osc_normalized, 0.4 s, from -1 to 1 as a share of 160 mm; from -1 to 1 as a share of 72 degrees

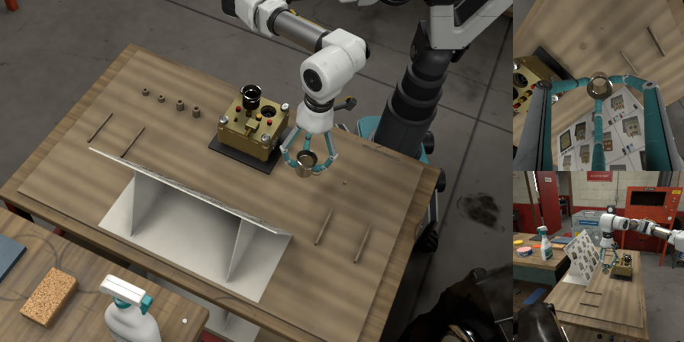R 442 -458 160, 1 0 -100, 98 -21 1, 38, tips 0 -25 198, 25 14 199, -19 11 198. Base. Camera 1198 -698 1250, -55 10 -83, 7 100 7

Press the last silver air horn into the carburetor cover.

[-0.560, -0.198, 0.093, 0.001, 0.000, 0.066, 0.74, 0.000, 0.000, 0.000, 0.000, 0.000, 0.000, 0.000, 0.000, 0.000, 0.000, 0.000, 0.000]
